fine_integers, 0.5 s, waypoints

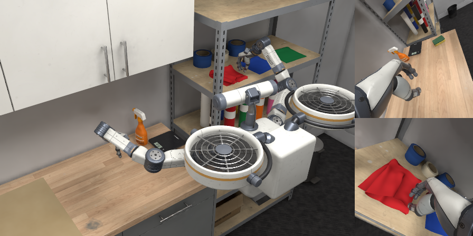R 478 -377 1351, 4 0 -100, 100 3 4, 15, tips 15 32 124, 24 62 126, 6 62 125, -9 41 66, -21 39 60. L 399 458 1183, 0 -1 -100, -50 87 -1, 31, tips 15 -24 124, 24 -70 125, 6 -70 125, -10 -41 66, -21 -39 59. Camera -921 1076 2326, 68 -48 -55, -58 -81 0
47779,-37678,135084,21713,22329,400,1512,1492,3176,12433,2399,6192,12575,620,6182,12540,-950,4064,6588,-2132,3936,5960,39879,45827,118282,8154,-30334,92,3129,1511,-2387,12431,2370,-7016,12528,606,-7016,12491,-965,-4052,6583,-2082,-3904,5948

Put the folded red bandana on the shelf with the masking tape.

47353,-37144,135619,21342,22141,960,2493,1488,2614,12443,2393,6731,12569,620,6701,12548,-951,4068,6545,-2121,3940,5985,39861,45820,118281,8153,-30335,91,3099,1536,-2334,12394,2366,-6981,12457,607,-7023,12487,-968,-4051,6585,-2055,-3907,5960
